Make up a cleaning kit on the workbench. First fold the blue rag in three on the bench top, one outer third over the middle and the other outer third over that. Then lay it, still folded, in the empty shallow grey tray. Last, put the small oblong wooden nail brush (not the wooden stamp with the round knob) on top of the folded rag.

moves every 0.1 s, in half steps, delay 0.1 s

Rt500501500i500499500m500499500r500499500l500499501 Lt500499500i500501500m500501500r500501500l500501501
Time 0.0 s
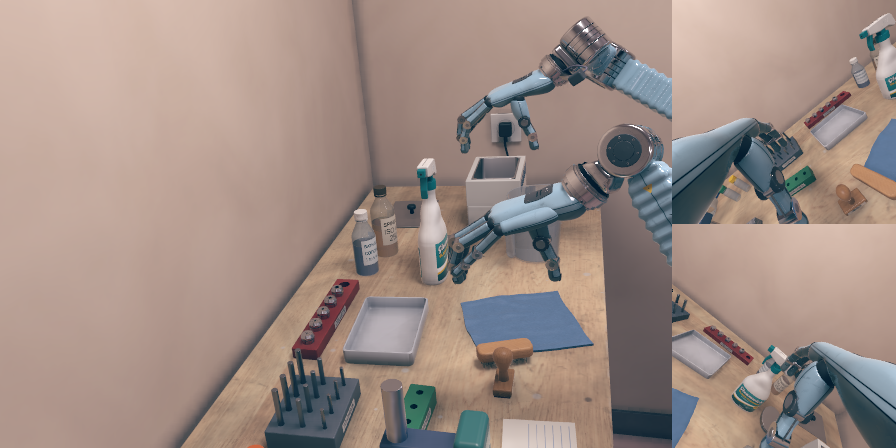C522 R569602579500600500405500532108t516523626i525655627m507655627r489656622l472656603e640581631 L548618475500600500595500468108t516477626i525345627m507345627r489344622l472344603e614628424

R503506495t500508502i500488500m500488500r500488500l501493503 L501502503t500492502i500512500m500512500r500512500l500507503
R508516486500496500500t500510502i500488500l500491503 L500506504500502500500t500490502i500512500l500509503
R511530476500494500500t500510500i500488500m500488500r500488500l500488501 L499510506500504500500t500490500i500512500m500512500r500512500l500512501
R515540465499492502500t500512500i500488500m500488500r500488500l500489499 L500514509499506497500t500488500i500512500m500512500r500512500l500511499
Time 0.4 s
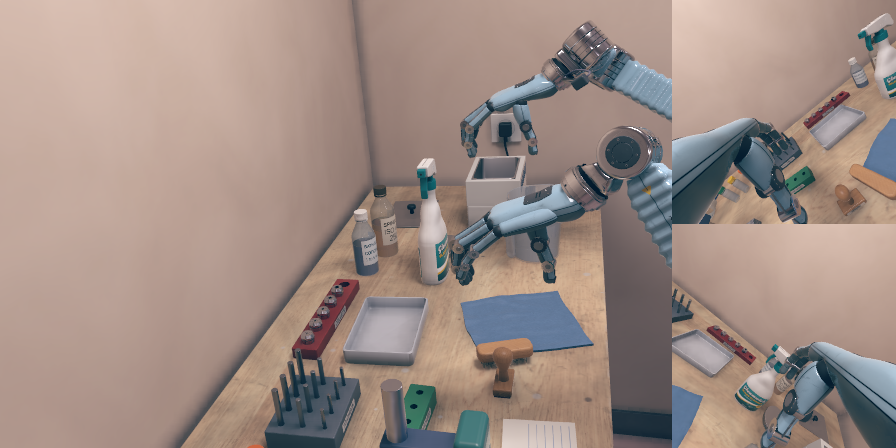C522 R570606576500600500404500529093t516533628i525642627m506643627r489643622l473645607e639582631 L548619476500600500594500467093t516467628i525358627m506357627r489357622l472355607e614630424

R518548458499490502500t500510500i500488500m500488500r500488500l500489499 L500518509499506497500t500490500i500512500m500512500r500512500l500511499
R520554454501490503500t500508499i500488500m500488500r500488500l500489500 L499520511498506499500i500512500m500512500r500512500l500511499
R521556452501490503500t500506499i500488500m500488500r500488500l500488500 L500520513498506499500t500494499i500512500m500512500r500512500l500512500
R521556452500488500500t500505499i500488500m500488500r500488500l500488500 L500520513501508498500t500495499i500512500m500512500r500512500l500512500
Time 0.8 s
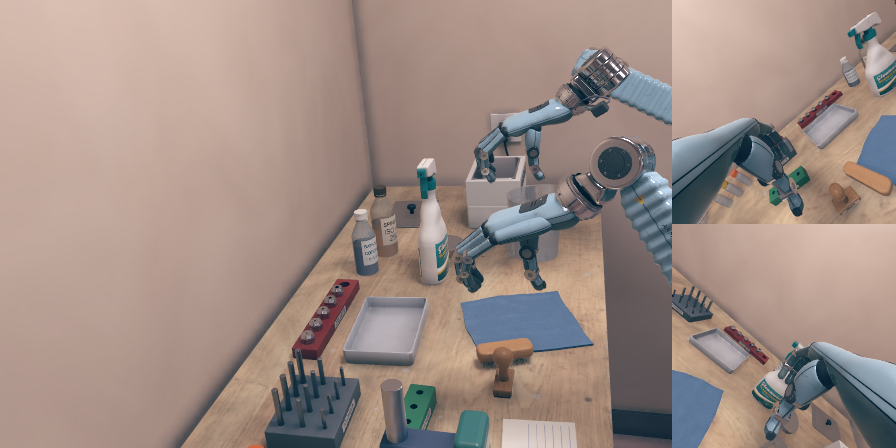C522 R574618566497600501402497522067t516542628i525626627m506626627r489627622l473629606e635586629 L548624478502600499593498462067t516458628i525374627m506373627r489373622l472371606e614632425

R521556452500488500500t500510500i500488500m500488500r500488500l500488500 L499520511501508498500t500490500i500512500m500512500r500512500l500512500
R521558452499488502500t500511500i500495500m500490500r500495500l500495500 L499520511498506499500t500489500i500505500m500510500r500505500l500505500
R521556452499488502500t500512500i500495500m500495500r500495500l500495500e475520479 L500520513498506499500t500488500i500505500m500505500r500505500l500505500
R521556452500490500500t500512499i500496500m500497500r500496500e471520478 L500518513501508498500t500488499i500504500m500503500r500504500
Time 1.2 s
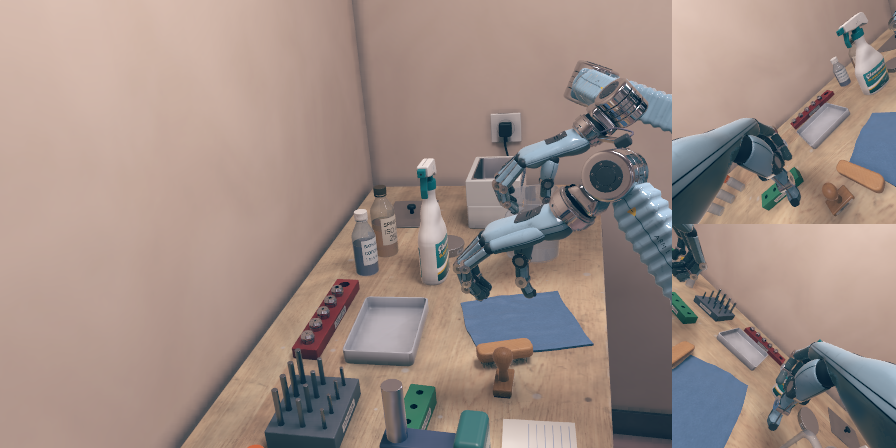C522 R579631555496600500401496513044t516554628i525616627m506614627r489616622l473618606e629591625 L548629481503600498590497457044t516446628i525384627m506386627r489384622l472382606e614634425

R520556451500490500500t500511499e470524472 L499520511501508498500t500489499e498510504
R520558451499488502500t500501500i500498500m500498500e471528470 L499522511499506497500t500499500i500502500m500502500e498514504
R521556452499488502500t500505500i500494499m500497499 L498520512498506499500t500495500i500506499m500503499
R523556453499488502500t500502500i500498500m500499500 L500518513498508499500t500498500i500502500m500501500
